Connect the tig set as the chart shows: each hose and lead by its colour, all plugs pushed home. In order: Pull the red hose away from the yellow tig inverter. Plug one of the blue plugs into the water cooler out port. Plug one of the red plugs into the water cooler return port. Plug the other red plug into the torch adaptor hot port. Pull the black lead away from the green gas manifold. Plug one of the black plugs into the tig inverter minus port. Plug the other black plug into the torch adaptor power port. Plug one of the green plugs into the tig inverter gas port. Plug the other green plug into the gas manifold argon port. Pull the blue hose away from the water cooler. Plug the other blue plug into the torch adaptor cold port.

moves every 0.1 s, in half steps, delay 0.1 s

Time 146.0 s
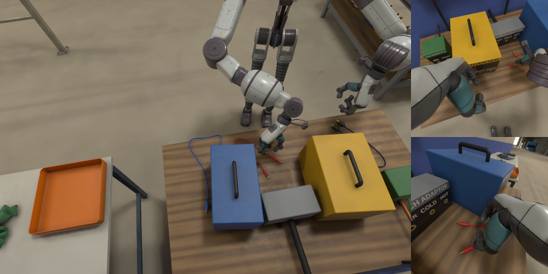C562 R569763366511593466404501472013t524534634i526582635m509554592e503694467 L639715405462585535484456589013t524466633i526418635m509446593e733706480

R501510486
R499502494499500502500
hold
R502500501500500500500
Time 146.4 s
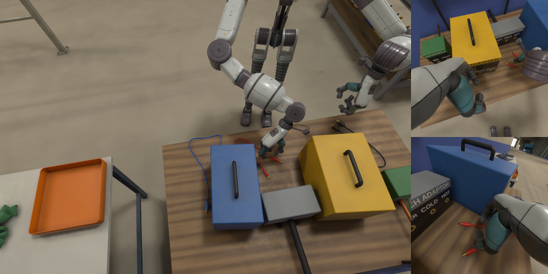C562 R569765363509594467404500473013t524534634i526582635m509554592e508695465 L639715405462585535484456588013t524466633i526418635m509446593e733706480

R502500501
hold
R500502497500498500500
R504514482502492501500
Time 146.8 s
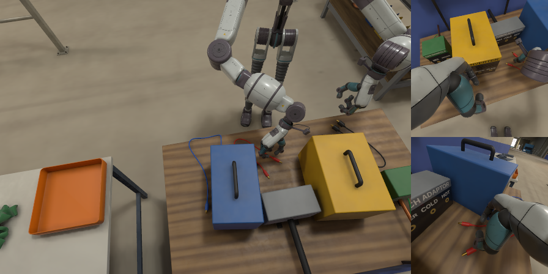C562 R569765363509594467404500473013t524534634i526582635m509554592e508695465 L639715405462585535484456588013t524466633i526418635m509446593e733706481

R505528468502484501500
R505536458502480501500
R496540456502478501500e509500495
R487538459502476501500e501498498
